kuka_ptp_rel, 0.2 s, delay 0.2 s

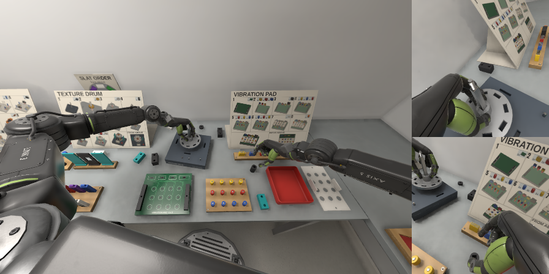R joints 82 55 -104 109 -105 29 -137, 466 -119 107, -17 38 -91, 91 40 -1, 27, tips 15 17 124, 15 76 125, 7 43 74, -10 40 66, -21 39 59. L joints 76 58 -96 90 106 -33 -2, 524 217 89, -15 -35 -93, -90 44 -2, 20, tips 16 -31 124, 24 -66 125, 6 -65 125, -10 -43 56, -22 -42 51. Torso joints 445. Base. Camera 100 20 611, 64 16 -75, 25 -97 0

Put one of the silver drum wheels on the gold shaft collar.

R: PTP_REL {A1 0.00, A2 -0.04, A3 0.00, A4 -0.05, A5 0.03, A6 0.00, A7 -0.03}
R: GRIP(27.5)
L: PTP_REL {A1 -0.62, A2 -0.18, A3 0.14, A4 -0.45, A5 0.23, A6 0.30, A7 -0.62}
L: GRIP(5.2)
